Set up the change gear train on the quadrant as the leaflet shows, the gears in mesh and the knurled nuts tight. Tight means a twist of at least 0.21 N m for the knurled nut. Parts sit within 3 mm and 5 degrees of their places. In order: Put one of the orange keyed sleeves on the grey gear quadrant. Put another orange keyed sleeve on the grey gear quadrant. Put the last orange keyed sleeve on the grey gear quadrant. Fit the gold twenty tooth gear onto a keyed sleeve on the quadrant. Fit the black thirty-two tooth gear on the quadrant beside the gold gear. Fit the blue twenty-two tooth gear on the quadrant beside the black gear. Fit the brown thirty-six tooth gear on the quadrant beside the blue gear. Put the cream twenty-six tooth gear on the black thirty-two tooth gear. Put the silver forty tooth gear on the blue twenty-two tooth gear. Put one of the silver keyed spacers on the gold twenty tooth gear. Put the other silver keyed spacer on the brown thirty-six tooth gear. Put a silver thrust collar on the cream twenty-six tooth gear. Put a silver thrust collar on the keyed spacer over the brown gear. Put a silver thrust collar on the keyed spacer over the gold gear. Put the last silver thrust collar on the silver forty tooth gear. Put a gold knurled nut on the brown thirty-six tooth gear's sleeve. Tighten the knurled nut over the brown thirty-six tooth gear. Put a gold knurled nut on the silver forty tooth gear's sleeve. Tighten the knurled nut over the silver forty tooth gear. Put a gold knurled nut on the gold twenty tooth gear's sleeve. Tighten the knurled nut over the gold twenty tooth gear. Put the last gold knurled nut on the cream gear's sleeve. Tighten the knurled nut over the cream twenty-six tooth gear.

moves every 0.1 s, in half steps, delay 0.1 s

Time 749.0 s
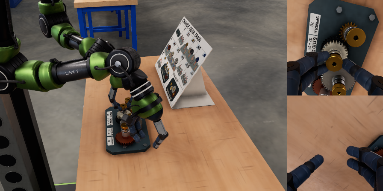C532 R501630408500600500421500561038t500472645i512527646m488527646e403586432 L479648479498600500598501521019t500519645i512483646m488483646e407588542

L496498502500548500500
L496498502499548498500
L496498500499548498500
L497498499499548498500
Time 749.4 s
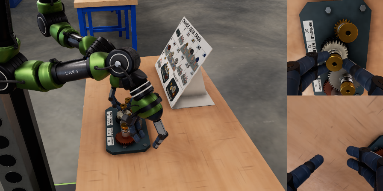C532 R501630408500600500421500561038t500472645i512527646m488527646e403586432 L479648479498600501600502495019t500519645i512483646m488483646e404587544

L496500500500548500500
L496500500500550500500
L496500500500548500500
L497500499499546498500
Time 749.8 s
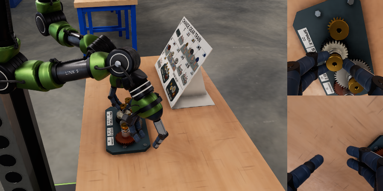C532 R501630408500600500421500561038t500472645i512527646m488527646e403586432 L479649479499600501595502469019t500519646i512483646m488484646e402587546

L497500499499534498500
hold
hold
hold
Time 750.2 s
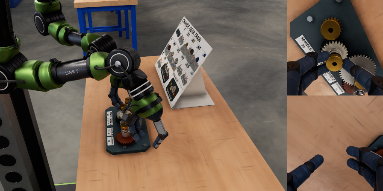C532 R501630408500600500421500561038t500472645i512527646m488527646e403586432 L479649479500600501587501451019t500519646i512483646m488484646e401587547

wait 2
Lt500491497i500507498m500507498
Lt500497499i500503499m500502499
Lt500501500i500499500m500499500
Lt500502500i500498500m500498500
Lt500503500i500497500m500497500
Lt500504500i500496500m500496500
Lt500504500i500495500m500494500
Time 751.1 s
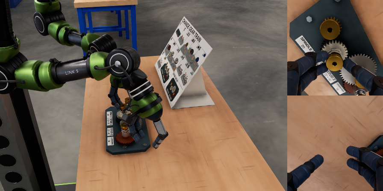C532 R501630408500600500421500561038t500472645i512527646m488527646e403586432 L479649479500600501586501450024t500522646i512480646m488482646e401587547

Li500497500m500496500
Lt500501500
hold
L498500501500494500500
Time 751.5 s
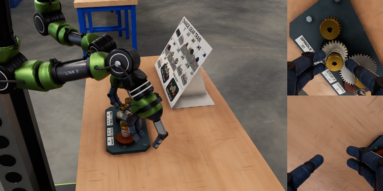C532 R501630408500600500421500561038t500472645i512527646m488527646e403586432 L479649479500600501586501450032t500525646i512476646m488477647e401587547

L496500502500464500500
L496498502500428500500
L496498502500400500500
L498496501499386498500
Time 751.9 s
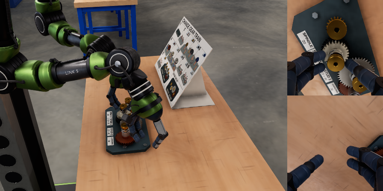C532 R501630408500600500421500561038t500472645i512527646m488527646e403586432 L478649479499600501595502470032t500525646i512476646m488476647e402587546

L500496500499380498500
L500496500501378497500
L500496500501378497500
L500496500501384497500
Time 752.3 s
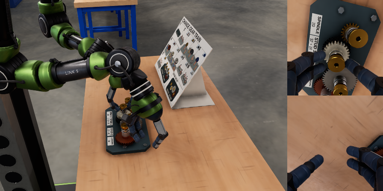C532 R501630408500600500421500561038t500472645i512527646m488527646e403586432 L478649479498600500594502533032t500525646i512476646m488476647e407588542

L500498500501414497500
hold
hold
hold
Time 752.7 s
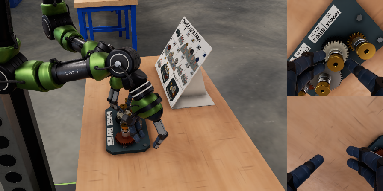C532 R501630408500600500421500561038t500472645i512527646m488527646e403586432 L479648479500600500571500570032t500525646i512476646m488476647e412588535

L496498502
hold
Lt500495500i500504500m500504500
Lt500494500i500505500m500505500
Lt500494500m500505500
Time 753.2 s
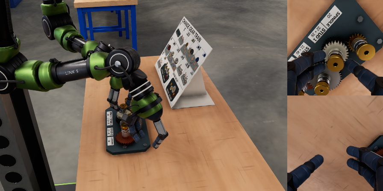C532 R501630408500600500421500561038t500472645i512527646m488527646e403586432 L478648480500600500570500571030t500524646i512477646m488477647e412588535

Lt500500499i500505500m500505500
Li500505500m500505500
Li500505500m500505500
L498498501500504500500i500505500m500500499
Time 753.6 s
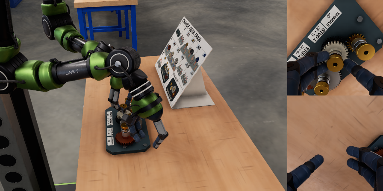C532 R501630408500600500421500561038t500472645i512527646m488527646e403586432 L479648480500600500570500571023t500523646i512483647m488482647e412588535

L498500501500528500500t500498499i500501499m500502499
L498500501500558500500t500492498i500504498m500505498
L499500503500580500500t500490497i500506497m500508498
L499500503500592500500t500492498i500506498m500506498
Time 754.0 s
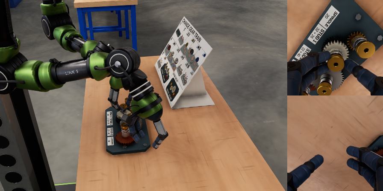C532 R501630408500600500421500561038t500472645i512527646m488527646e403586432 L479648479499600500578501562021t500522645i512484646m488484646e411588536

L498500501499596498500t500492498i500507498
L498500501499596498500m500506498
L498500501499596498500t500491497i500508497m500508498
L500500500499596498500t500489496i500509496m500508497
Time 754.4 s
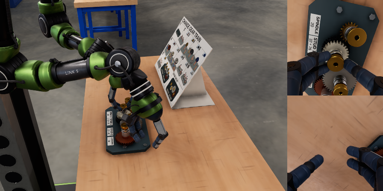C532 R501630408500600500421500561038t500472645i512527646m488527646e403586432 L479649479499600500599501516020t500521645i512485646m488485646e406588542

L500500500499598498500t500488496m500508497
L500498500499592498500i500509497
L500498500498568496500t500493498i500506498m500505498
Lt500492498i500507498m500506498
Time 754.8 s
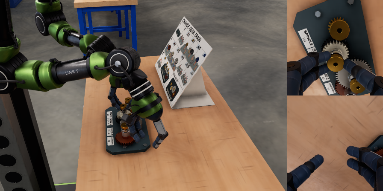C532 R501630408500600500421500561038t500472645i512527646m488527646e403586432 L479649479499600501594502465019t500521645i512485646m488485646e402587546

Lt500493498m500505498
hold
hold
hold
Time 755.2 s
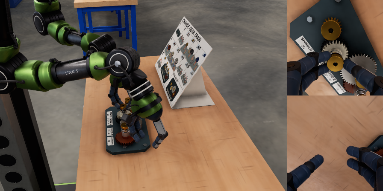C532 R501630408500600500421500561038t500472645i512527646m488527646e403586432 L479649479500600500586500450020t500521645i512484646m488484646e400587547

Lt500495499i500506499m500505499
Lt500498500i500502500m500502500
Lt500501500i500499500m500499500
Lt500502500i500498500m500498500
Lt500503500i500497500m500497500
Lt500503500m500497500
Lt500501500i500498500
Lt500499499i500499499
Lt500499500i500496500m500496500
Lt500500501i500496500
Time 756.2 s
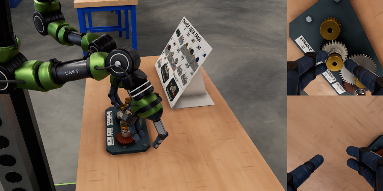C532 R501630408500600500421500561038t500472645i512527646m488527646e403586432 L479648479500600500586500450027t500524645i512480646m488480647e400587547

L498500501500494500500t500501501
L498500501501464502500
L498500501501428502500
L497498499500400500500
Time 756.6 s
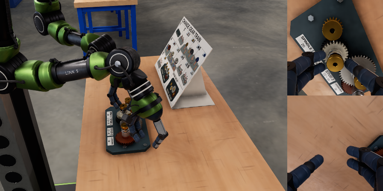C532 R501630408500600500421500561038t500472645i512527646m488527646e403586432 L479649479499600500591501458031t500524646i512476647m488477647e401587547

L499498498499386498500
L502496499501380497500
L502496499501378497500
L502496499501378497500
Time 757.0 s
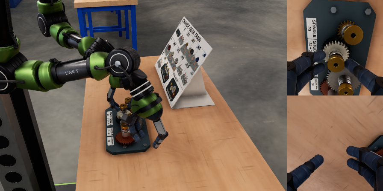C532 R501630408500600500421500561038t500472645i512527646m488527646e403586432 L479649479499600500599501517031t500525646i512476647m488476647e405588544

L500496500501384497500
L498498501502414499500
L498498501
hold
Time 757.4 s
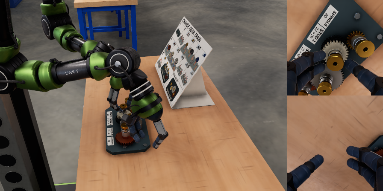C532 R501630408500600500421500561038t500472645i512527646m488527646e403586432 L479648479500600499574500568031t500525646i512476647m488476647e411588536

hold
hold
hold
Lt500496500i500505500m500504500
Lt500495500m500505500
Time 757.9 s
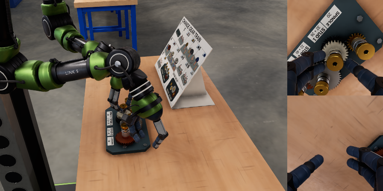C532 R501630408500600500421500561038t500472645i512527646m488527646e403586432 L479648480500600500570500572031t500525646i512476647m488476647e413588534

Lt500495500i500505500m500505500
Lt500499500i500505500m500505500
Li500505500m500505500
Li500506500m500505500
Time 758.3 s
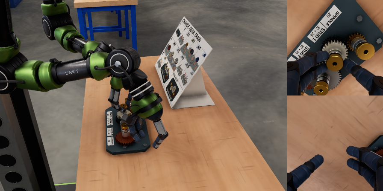C532 R501630408500600500421500561038t500472645i512527646m488527646e403586432 L479648480500600500570500571022t500521646i512482647m488482647e413588534

Lt500496499i500502499m500502499
Lt500490497i500505498m500504498
Lt500485495i500508496m500507497
Lt500485494i500509496m500509496
L496498502500504500500t500486495i500510496
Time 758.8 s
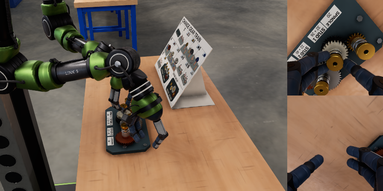C532 R501630408500600500421500561038t500472645i512527646m488527646e403586432 L479648480500600500570500571020t500520645i512483647m488484646e413588534

L496498500500530500500
L496498500500558500500m500510497
L496498500500580500500m500509497
L496500500499592498500
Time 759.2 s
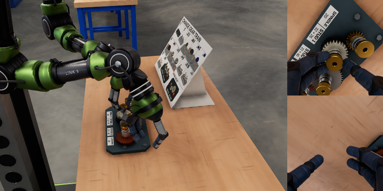C532 R501630408500600500421500561038t500472645i512527646m488527646e403586432 L479648479499600500578500562019t500519645i512483646m488484646e411588536

L496500502499596498500
L496500502499598498500
L496500502499598498500
L496500502499598498500
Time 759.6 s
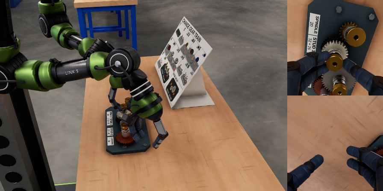C532 R501630408500600500421500561038t500472645i512527646m488527646e402586432 L479649479499600500599501517019t500519645i512483646m488484646e406588542

L496500502499598498500
L496500502499592498500
L496500502499568498500
hold
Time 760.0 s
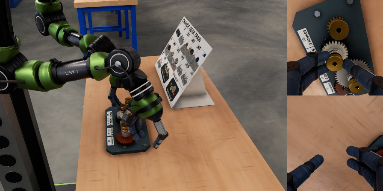C532 R501630408500600500421500561038t500472645i512527646m488527646e403586432 L479649479499600501594501465019t500519645i512483646m488484646e402587546

hold
hold
hold
hold
